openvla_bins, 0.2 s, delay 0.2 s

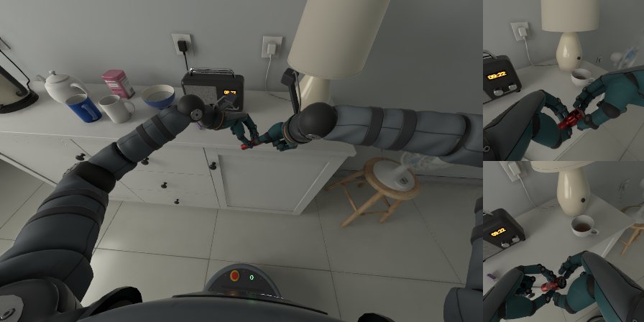R 66 -66 496, -67 23 70, 66 -25 71, 35, tips 15 22 124, 24 72 125, 6 72 125, -10 40 66, -22 39 59. L 35 -65 526, 51 69 52, -38 72 -58, 16, tips 15 -31 124, 23 -62 126, 7 -62 126, -10 -43 56, -22 -41 51. Camera 468, 0 -61 -79

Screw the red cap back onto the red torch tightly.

128 128 129 147 122 109 84 128 126 129 128 128 128 128 128 129 128 128 128 128 128 128 129 128 129 119 131 136 3 128 128 128 128 128 128 128 128 128 128 128 128 128 128 128
